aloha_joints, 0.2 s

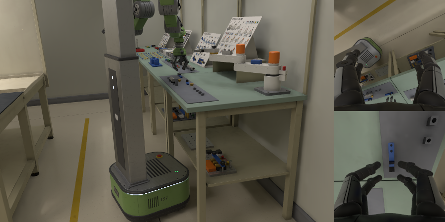R joints -54 33 7 45 148 103 37, 393 233 841, 0 0 -100, -97 26 0, 37, tips 18 -26 146, 18 27 146, -18 27 147, -18 -26 146. L joints 100 -27 65 78 109 160 -124, 22 539 992, 0 0 -100, 68 73 0, 126, tips 18 74 147, 18 -74 147, -18 -74 147, -18 74 147. Torso joints 811. Base. Camera -643 -1604 1196, 42 85 -30, 89 -46 -4
[1.745, -0.469, 1.142, 1.369, 1.908, 2.799, -2.165, 1.00, 0.018, 0.074, 0.147, 0.018, -0.074, 0.147, -0.018, -0.074, 0.147, -0.018, 0.074, 0.147, -0.942, 0.581, 0.126, 0.789, 2.577, 1.803, 0.639, 0.29, 0.018, -0.026, 0.146, 0.018, 0.027, 0.146, -0.018, 0.027, 0.147, -0.018, -0.026, 0.146, 0.811, 0.000, 0.000, 0.000]

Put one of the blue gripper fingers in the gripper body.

[1.745, -0.469, 1.142, 1.369, 1.908, 2.799, -2.165, 1.00, 0.018, 0.074, 0.147, 0.018, -0.074, 0.147, -0.018, -0.074, 0.147, -0.018, 0.074, 0.147, -0.944, 0.584, 0.118, 0.784, 2.583, 1.789, 0.647, 0.29, 0.018, -0.025, 0.146, 0.018, 0.026, 0.146, -0.018, 0.025, 0.147, -0.018, -0.025, 0.146, 0.811, 0.000, 0.000, 0.000]
